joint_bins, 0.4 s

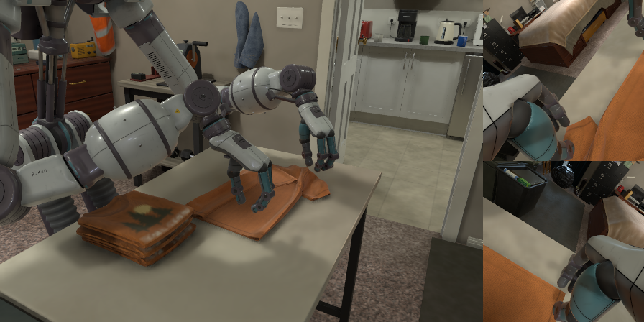R joints 30 28 -37 120 2 -91 54, 591 -121 85, 2 0 -100, 98 -21 2, 25, tips 21 37 152, 30 81 154, 6 83 154. L joints 34 23 -18 100 41 -74 -17, 698 149 87, 4 -3 -100, -77 64 -5, 25, tips 22 -37 153, 30 -81 154, 6 -83 155. Torso joints 540. Base. Camera 829 -878 515, -30 87 -39, 94 33 1

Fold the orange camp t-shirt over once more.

129 126 129 114 130 138 126 58 128 127 129 128 128 128 128 127 128 137 123 121 106 133 135 113 58 127 129 128 128 128 128 128 129 128 128 128 128 128
